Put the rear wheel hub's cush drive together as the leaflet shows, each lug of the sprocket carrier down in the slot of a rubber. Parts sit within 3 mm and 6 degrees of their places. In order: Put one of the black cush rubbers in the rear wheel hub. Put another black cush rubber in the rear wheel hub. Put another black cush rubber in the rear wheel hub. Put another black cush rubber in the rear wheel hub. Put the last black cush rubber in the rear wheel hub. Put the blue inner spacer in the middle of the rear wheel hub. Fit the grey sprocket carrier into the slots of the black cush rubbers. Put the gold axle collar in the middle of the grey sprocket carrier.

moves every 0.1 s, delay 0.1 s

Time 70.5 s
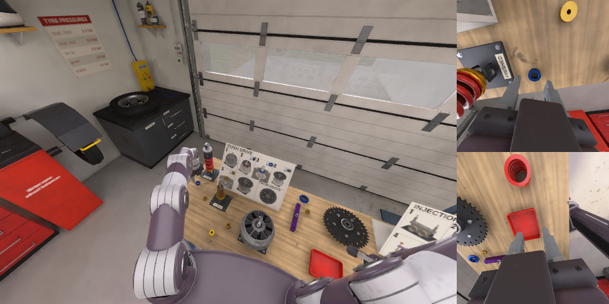C544 R614676266499600500451500413040e593553258 L448707400500600500425500434050e452609344

L500518498
L500520498
L500518498
L500512498
L500506498
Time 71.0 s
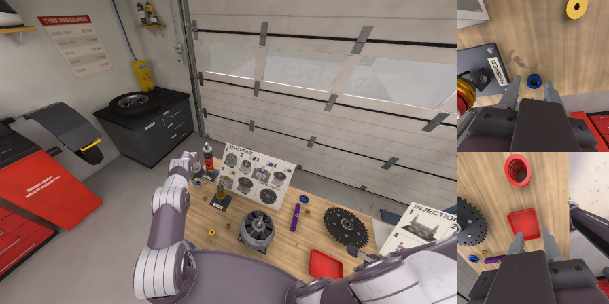C544 R614676266499600500451500413040e593553258 L448715399500600500425500434050e452616344

hold
hold
hold
L500500499500500500467
hold
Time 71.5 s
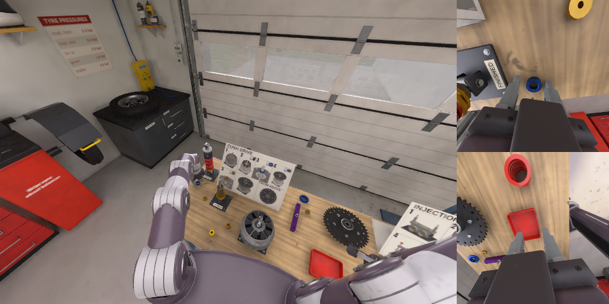C544 R614676266499600500451500413040e593553259 L448717399500600500425500434050e452618344

hold
hold
L500494499
L500485499
L499478499
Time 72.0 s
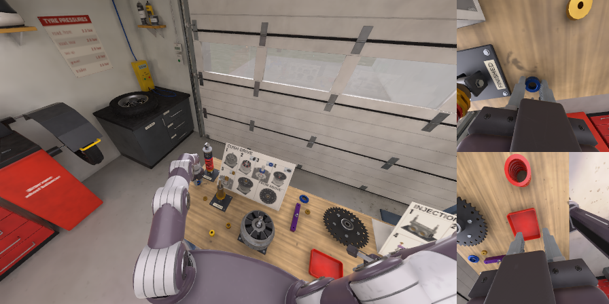C544 R614676266499600500451500413040e593553258 L448717399500600500425500434031e452617344

L499476499
L499482499
L499491499
hold
hold
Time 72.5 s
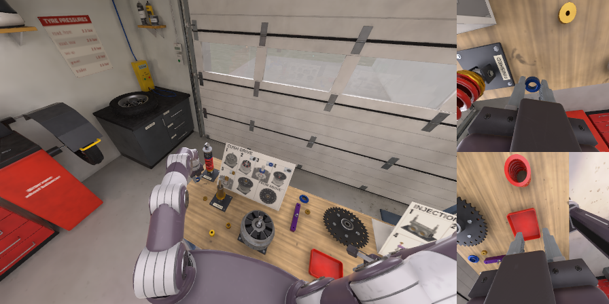C544 R614676266499600500451500413040e593553259 L448708399500600500425500434031e452608344

hold
L503492489
L506484477
L510474464
L514468452
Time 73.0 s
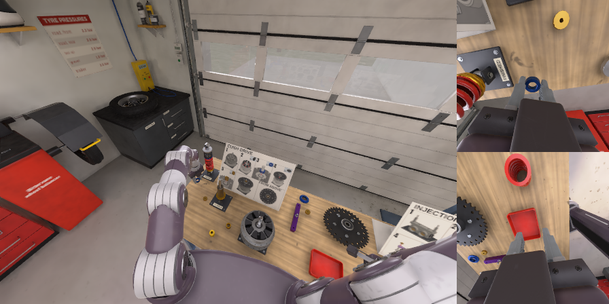C544 R614676266499600500451500413040e593553258 L449705394500600501425500434031e453601342

L516464446
L517463444
L518462446
L520462448
L528463452
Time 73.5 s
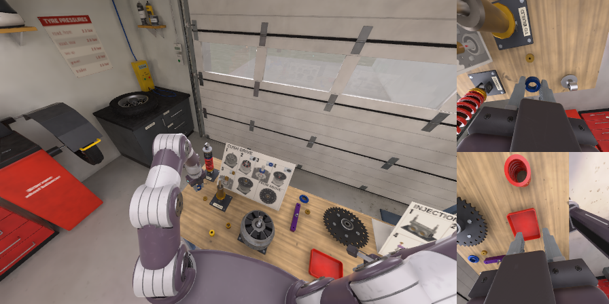C544 R614676266499600500451500413040e593553259 L457686368500600502425501434031e458571328

L536463456
L543463461
L548464467
L553468470
L555473472
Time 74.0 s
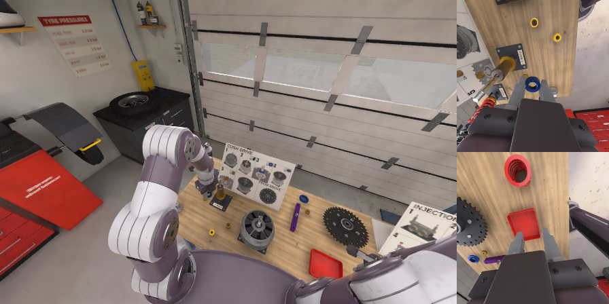C544 R614676266499600500451500413040e592553259 L477666346499600501425500434031e468552307

L556476472
L556479471
L557484470
L557491470
L559499472
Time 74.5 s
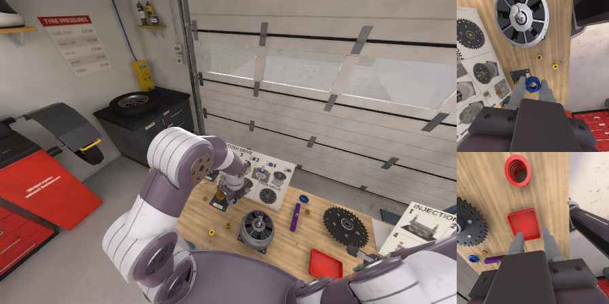C544 R614676266499600500451500413040e592553259 L507655331499600501425500434031e479546293

L558507475
L547517481
L532525487
L516522494
L505515499
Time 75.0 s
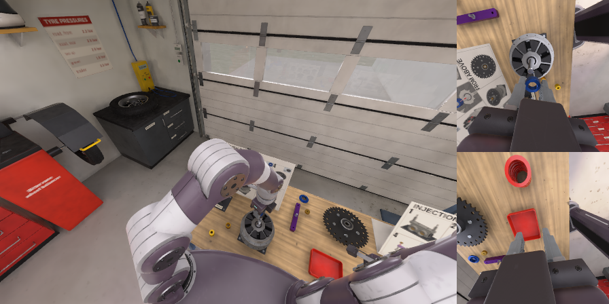C544 R614676266499600500451500413040e592553259 L533661320499600500425499434031e494553292

L500507500
hold
hold
hold
hold
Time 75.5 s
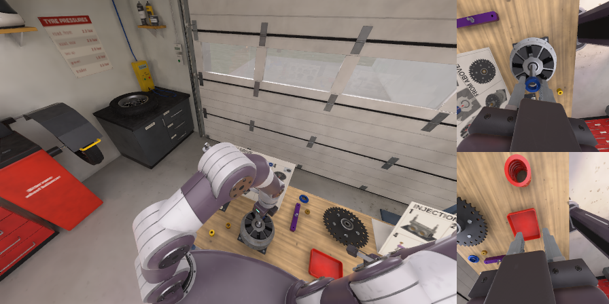C544 R614676266499600500451500413040e592553259 L535665319500600500425500434031e497555293

hold
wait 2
L499503499
L500508499
L499511500
L499512501
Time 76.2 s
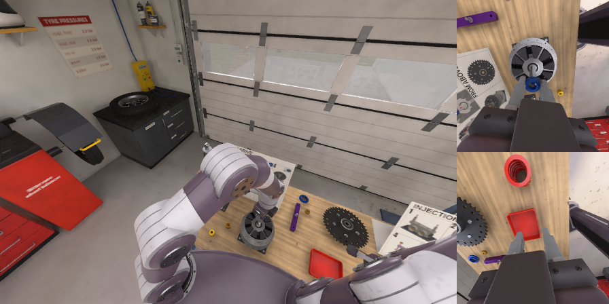C544 R614676266499600500451500413040e592553259 L535667319500600500425500434031e498556294

L499508501
L499502500
hold
hold
hold
L498511500
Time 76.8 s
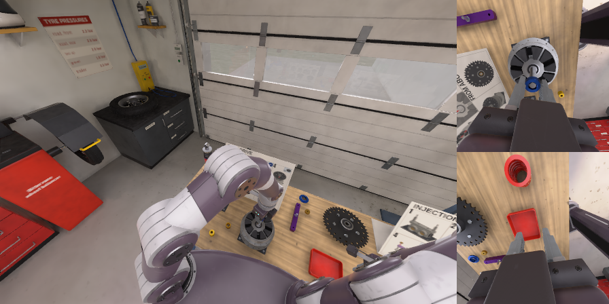C544 R614676266499600500451500413040e592553259 L535670319500600500425500434031e499558295

L498524499
L498530500
L498529500
L498525500
L499519499
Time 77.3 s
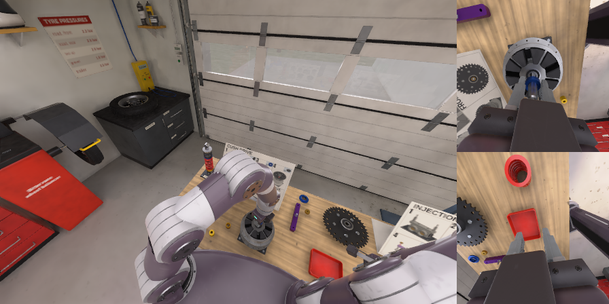C544 R614676266499600500451500413040e592553259 L535682319500600500425500434031e504565298

L499513499
L499508499
hold
L499501499
hold
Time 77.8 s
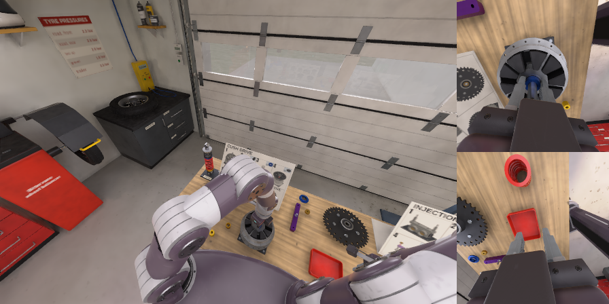C544 R614676266499600500451500413040e592553259 L535688319500600500425500434031e507570300

hold
L499501499500500500514
L499501499500500500506
hold
hold
R502499505500500500529 L499492500
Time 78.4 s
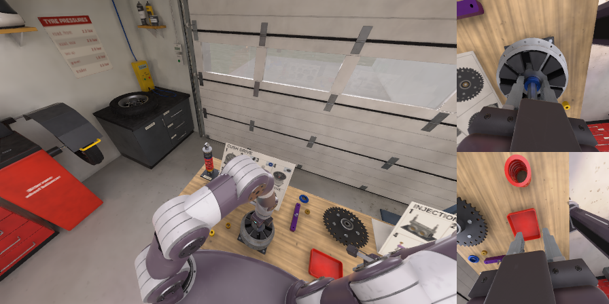C544 R614676266499600500451500413040e592553259 L535689319500600500425500434037e507570300

R509499516 L500479500
R517500529500499500500 L500464501500499500500
R524501540500498500500 L498451504500498500500
R528501546500498500500 L492443511500497500500
R528501546501498499500 L483440518500497501500
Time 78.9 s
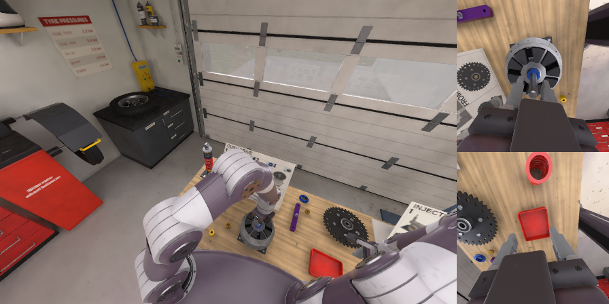C544 R621677278499600499452499412069e595556266 L535675320500600501426501433037e501561297

R527501544501497499500 L469449521499497501500
R530501545501497499500 L454464520499496501500
R530504545501497500500 L443483516500496501500
R530508545501497500500 L436499510500496501500
R530513543501497499500 L433509503500495501500
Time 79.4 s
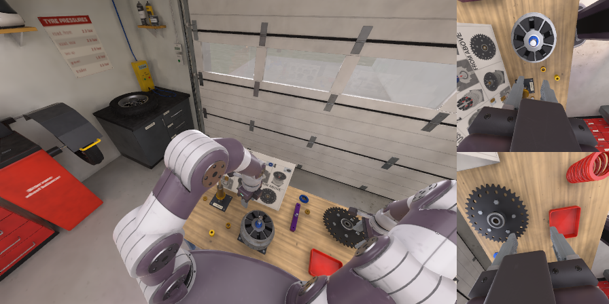C544 R638678302499600499456498410069e602567279 L516653330501600500431501428037e482547293

R530518542 L430513498500495501500
R526523535502498499500 L430517496500495501500
R518528524 L431521494500495502500
R510527513501499499500 L431521493500495502500
R503520505 L433519492500496502500
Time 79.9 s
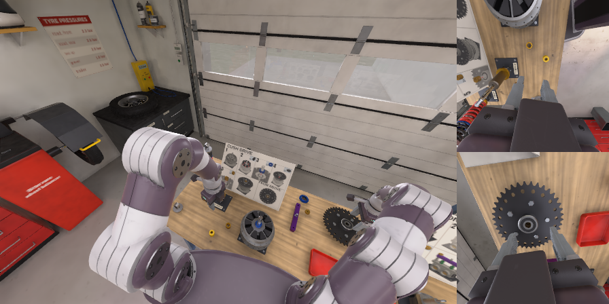C544 R652689322498600499460498408069e610588290 L480661330501600500438501422037e467545294

R500511500 L433519492500496502500
L434520493501496501500
R499500499 L436521493501496502500
L436521493500497502500
L443517494500497502500
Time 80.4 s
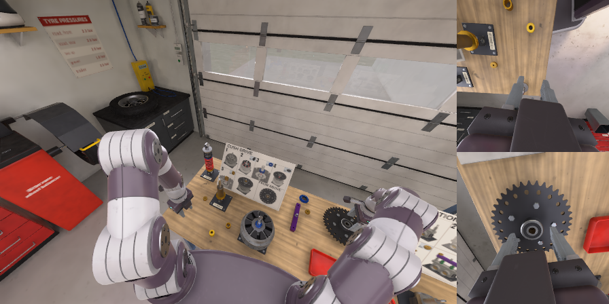C544 R653695323499600499460499408069e611594291 L446672328502600500444501417037e451550301

L456512495
L472506495500499502500
L487502497
hold
hold
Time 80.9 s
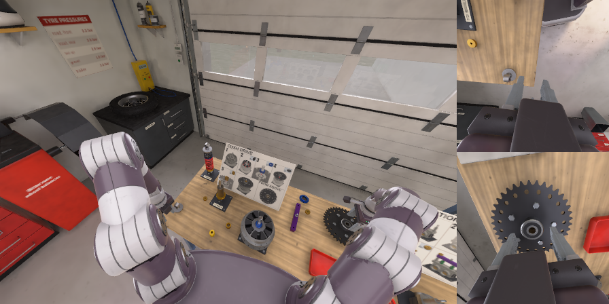C544 R653695323499600500460499408069e611594291 L427677326501600500446501416037e438555303

hold
R498509499
R497518499
R498522500
R499520500
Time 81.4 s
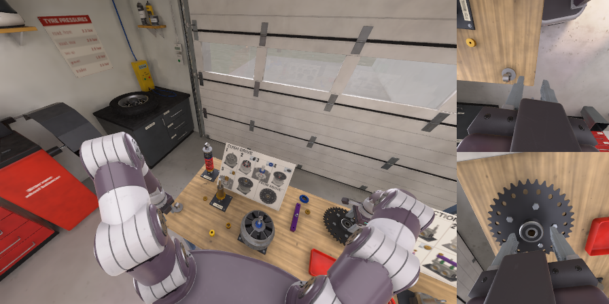C544 R653700323499600499460499408069e612597292 L427677326500600500446500416037e439555303

R499513500
R500507500
hold
hold
R499498499501500500468
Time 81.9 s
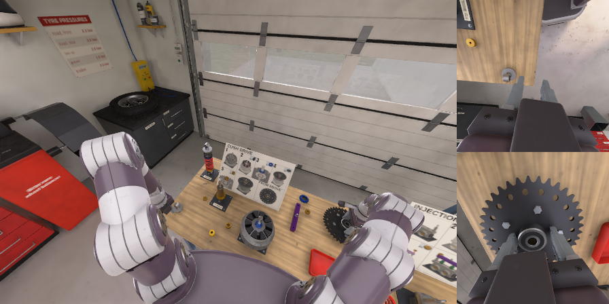C544 R653706323499600499460499408069e612603292 L427677326500600500446500416037e438555303

hold
hold
hold
hold
R499494499
R499489499
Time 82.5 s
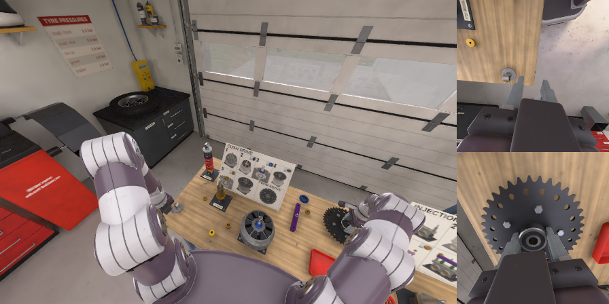C544 R653706323499600500460500408054e612602292 L427677326500600500446500416037e438555303

R499481499
R500473500500500499500
R500471500 L497500498
R499469499
R499478499
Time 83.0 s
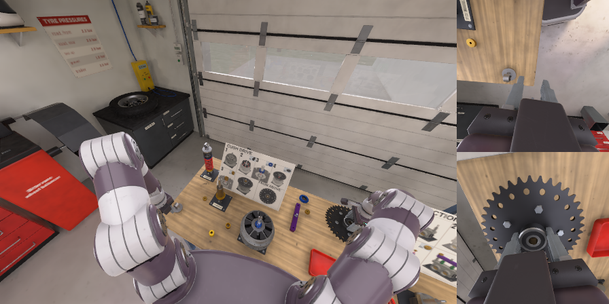C544 R652699323499600500460500408054e611596291 L426677326500600500446500416037e438555303

R500487500
hold
hold
hold
hold
R498492499
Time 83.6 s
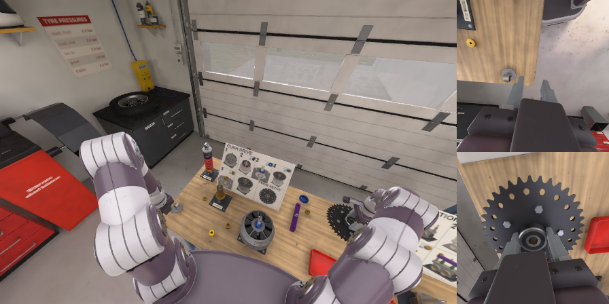C544 R652696323499600500460500408054e610593290 L426677325500600500446500416037e438555303

R498491499
hold
hold
hold
R491490498
R482486498
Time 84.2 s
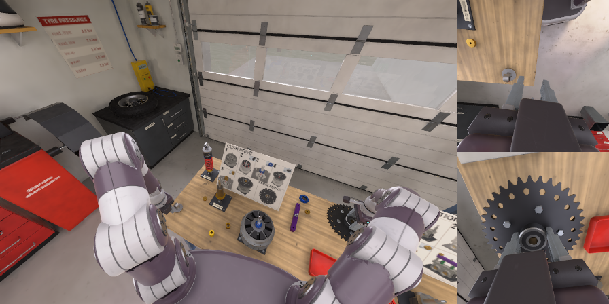C544 R652695323499600500460500408054e610592290 L426677326500600500446500416037e438555303

R473480498500499500500
R468475498500498501500
R461473497500497501500
R457472496499497500500
R455472495499497500500
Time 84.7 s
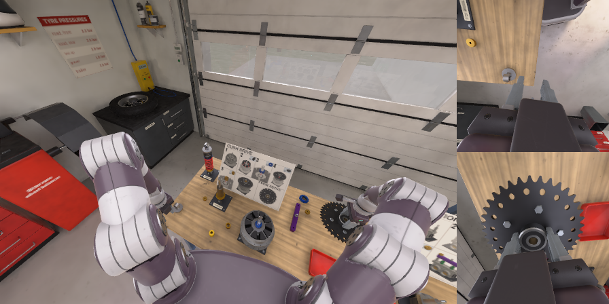C544 R638688322500600501463500407054e602579290 L426677325500600500446500416037e438555303

R455472496500497501500
R455473498500497501500
R457473500499497501500
R458472500499497501500
R458472499500497501500
